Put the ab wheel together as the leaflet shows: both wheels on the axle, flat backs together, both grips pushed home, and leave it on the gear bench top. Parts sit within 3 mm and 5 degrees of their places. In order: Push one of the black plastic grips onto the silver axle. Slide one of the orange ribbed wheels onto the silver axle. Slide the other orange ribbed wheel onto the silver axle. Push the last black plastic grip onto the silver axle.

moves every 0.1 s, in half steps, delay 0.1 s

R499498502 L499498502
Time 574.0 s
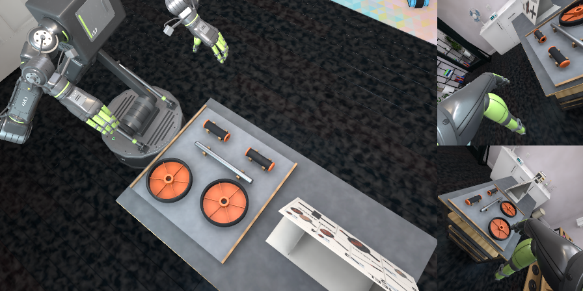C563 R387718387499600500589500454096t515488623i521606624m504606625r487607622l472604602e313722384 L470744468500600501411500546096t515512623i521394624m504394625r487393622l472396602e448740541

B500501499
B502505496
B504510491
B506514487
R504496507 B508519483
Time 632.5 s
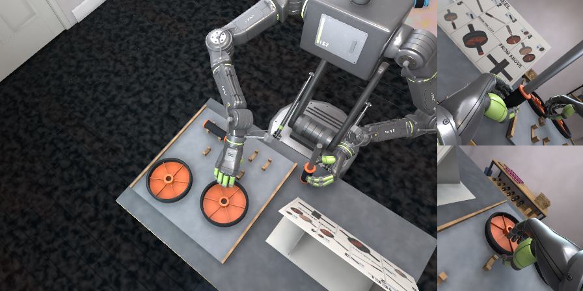C563 R489771353495599487463486408039t515520624i521573625m504573625r488574621l472576609e482720456 L554772355402515490490501599026t515475624i521434625m504433625r488434622l472437609e670777406

hold
Rt500504500i500498500r500498500l501497500
R499500502500498500500t501512498i500494499m500498500
R499502502500496502500t500505499i500497499m500499500
R497504503500494502500t501513497i500493498m500496499
R497504503500492500500t500495501i500502501m500499500
R495504503500490500500
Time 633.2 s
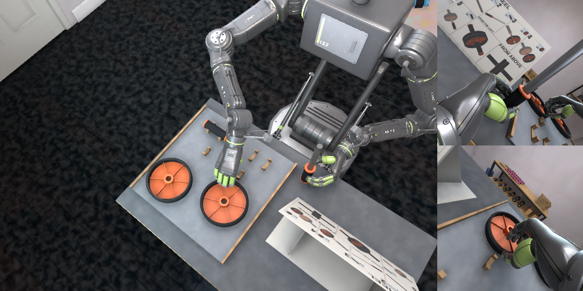C563 R489772353495599487467486407023t516531623i521567624m504571625r488572621l473573609e482720457 L554772355402515490490501600026t515475624i521434625m504433625r488434622l472437609e670777406

R495506503500488500500
R495508503500486500500
R497510503500488500500
R499510502500490500500
R500510502498492500500
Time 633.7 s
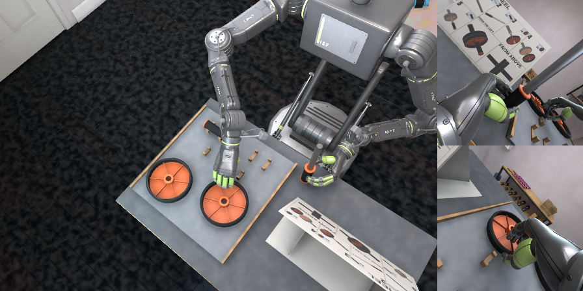C563 R487775353496599487477487404033t515523624i521571626m504571625r488572621l473573609e482722458 L554772355402515490490501600026t515475624i521434625m504433625r488434622l472437609e670777406

R500510502
R500510502500498500500
R500510502
R500510502
R500510502e501500498
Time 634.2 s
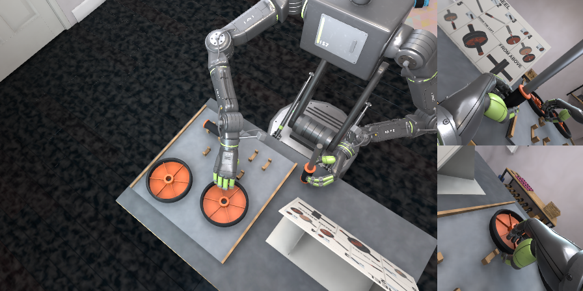C563 R487778353496599487480486403033t515523624i521571626m504571625r488572621l473573609e482723458 L554772355402515490490501600026t515475624i521434625m504433625r488434622l472437609e670777406

R500510502
R500506502
R500506502
R500502502
R502502501
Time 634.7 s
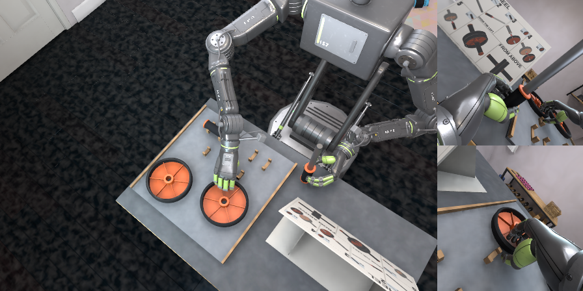C563 R487781353497599487480486403033t515523624i521571626m504571625r488572621l473573609e482724458 L554772355402515490490501600026t515475624i521434625m504433625r488434622l472437609e670777406

hold
hold
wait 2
Rt500505500i500494500m500496500r500496500l500495500
hold
Ri500494499m500496500r500496500
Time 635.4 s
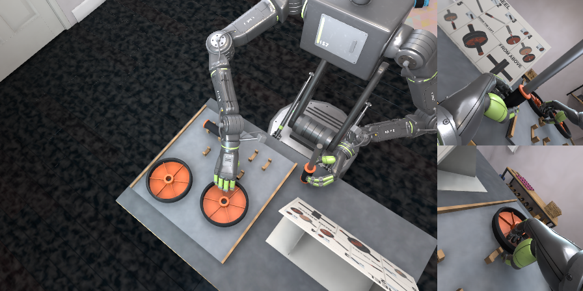C563 R488781353496599487480486403029t515525624i521568626m504569625r488570621l473571609e482724458 L554772355402515490490501600026t515475624i521434625m504433625r488434622l472437609e670777406

Rt500504500i500493499m500496500r500496500l500495500
Rt500504500i500494500m500496500r500496500l500495500
Ri500496500m500496500r500496500l500495500
Rt500504500i500496500m500496500r500496500l500495500
Rt499504500i500495500m500496500r500496500l500495500
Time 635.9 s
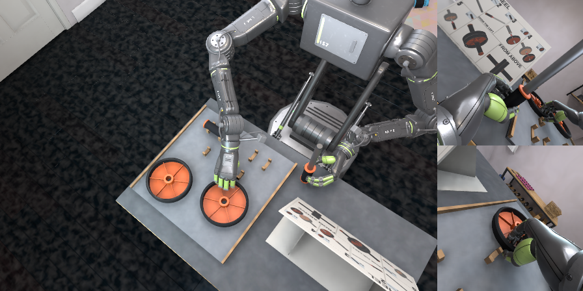C563 R487781353496599487480486403015t516531624i521560625m504563625r488564621l473564609e482724458 L554772355402515490490501600026t515475624i521434625m504433625r488434622l472437609e670777406

Rt499504500m500496500r500496500l500495500
Rt500504500i500499500m500496500r500496500l500494500
Rt500499500i500501500m500496500r500496500l500499500
Rm500496501r500496500
Rm500496501r500496500
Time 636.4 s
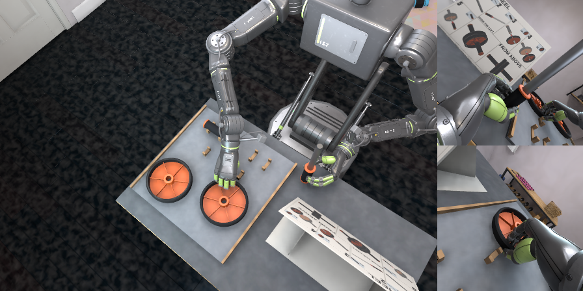C563 R488781353496599487480486403009t515533625i521558626m504557625r488558621l472558610e482724458 L554772355402515490490501600026t515475624i521434625m504433625r488434622l472437609e670777406

Rm500495500r500496500
Rt500508498i500495498m500498498r500495500l500499500
Rt502520493i500489496m500496497r500495500
Rt503527490i499486495m500495497r501497499l500498499
Rt503528488i499486494m500494496r501495498
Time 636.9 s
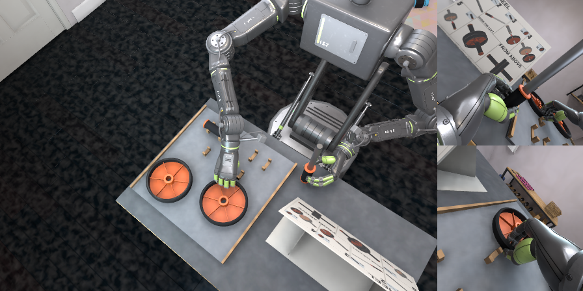C563 R488781353496599487480486403004t516536624i521556625m504553625r487553622l473558609e482724458 L554772355402515490490501600026t515475624i521434625m504433625r488434622l472437609e670777406

Rt503530486i499484493m501493496r501493497l500498499
Rt502527487r501495497l500499500
Rt501524490i499485494m501494498r501495498l500500501
Rt500522491i498486494m500495498
Rr500496498
R500496502l500498499
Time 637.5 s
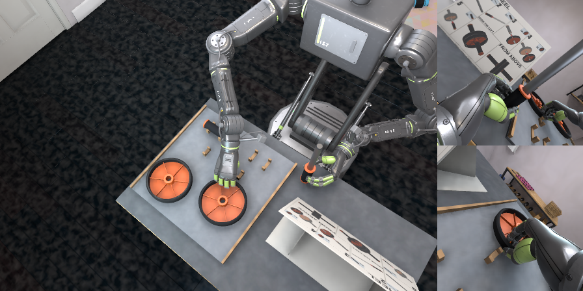C563 R488781353496599487480486403003t516536624i521556625m504553625r488553622l473557610e482724458 L554772355402515490490501600026t515475624i521434625m504433625r488434622l472437609e670777406

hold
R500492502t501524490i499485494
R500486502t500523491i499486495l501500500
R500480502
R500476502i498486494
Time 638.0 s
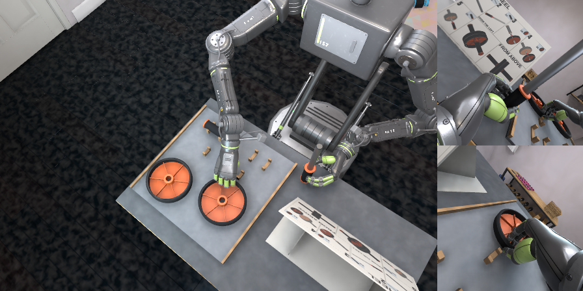C563 R487779353496599487480487403003t517537624i522557626m504553625r487553621l473556609e482723458 L554772355402515490490501600026t515475624i521434625m504433625r488434622l472437609e670777406

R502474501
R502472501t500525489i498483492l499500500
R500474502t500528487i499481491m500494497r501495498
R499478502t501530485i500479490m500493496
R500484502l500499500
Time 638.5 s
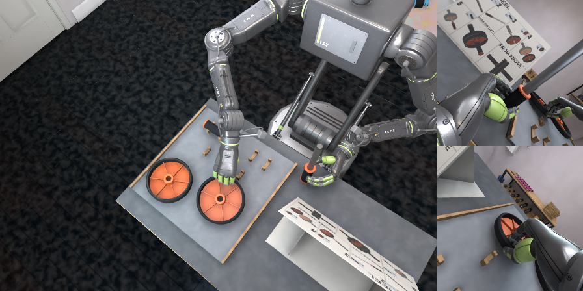C563 R487773354497599487480487403002t516539623i517558626m504553625r488552621l473556609e481720458 L554772355402515490490501600026t515475624i521434625m504433625r488434622l472437609e670776406

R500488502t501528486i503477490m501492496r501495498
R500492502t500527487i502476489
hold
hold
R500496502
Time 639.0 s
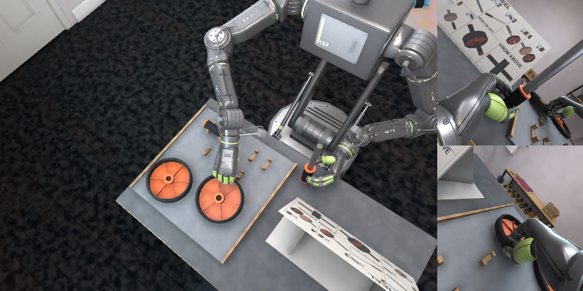C563 R488772354497599487480487403002t517539623i519558626m505553625r488552622l473555609e481720458 L554772355402515490490501600026t515475624i521434625m504433625r488434622l472437609e670777406

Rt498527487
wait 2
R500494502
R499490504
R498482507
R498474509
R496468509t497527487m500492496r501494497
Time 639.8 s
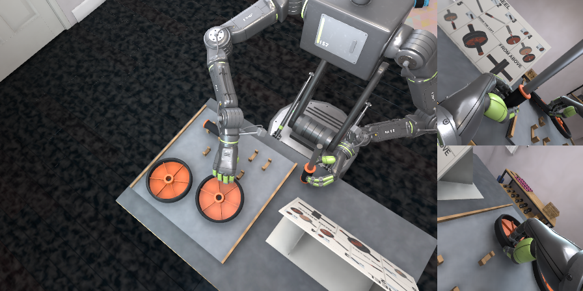C563 R487770354497599487480487403002t517539623i519558626m505553625r488552622l473555609e480719459 L554772355402515490490501600026t515475624i521434625m504433625r488434622l472437609e670777406

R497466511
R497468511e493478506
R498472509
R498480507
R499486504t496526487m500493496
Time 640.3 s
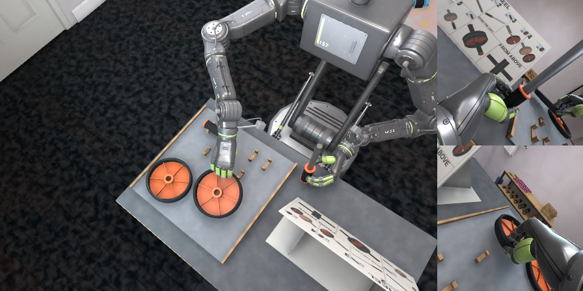C563 R486763356497599487480487403002t517539623i519558626m504553625r488552622l473555609e479714461 L554772355402515490490501600026t515475624i521434625m504433625r488434622l472437609e670777406

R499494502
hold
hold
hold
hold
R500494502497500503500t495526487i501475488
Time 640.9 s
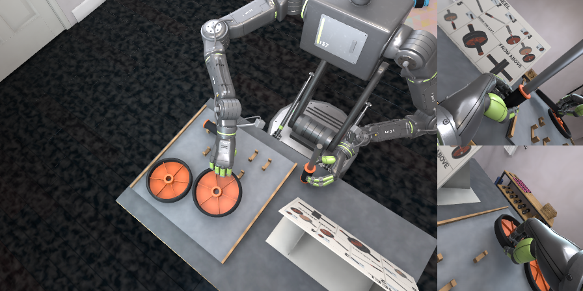C563 R486762356497599487480487403002t516539623i519558626m503553625r488552622l473555609e479714462 L554772355402515490490501600026t515475624i521434625m504433625r488434622l472437609e670777406

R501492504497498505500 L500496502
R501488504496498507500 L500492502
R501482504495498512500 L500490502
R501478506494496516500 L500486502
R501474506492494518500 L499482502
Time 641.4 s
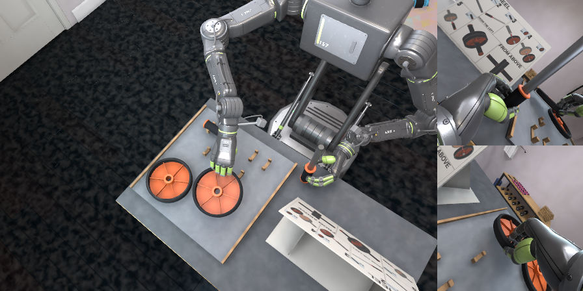C563 R486760357489598484484482403002t516538623i519558626m503553625r488553622l473555609e478713463 L554771355402515490490501599026t515475624i520434625m504434625r488434622l472437609e670776405

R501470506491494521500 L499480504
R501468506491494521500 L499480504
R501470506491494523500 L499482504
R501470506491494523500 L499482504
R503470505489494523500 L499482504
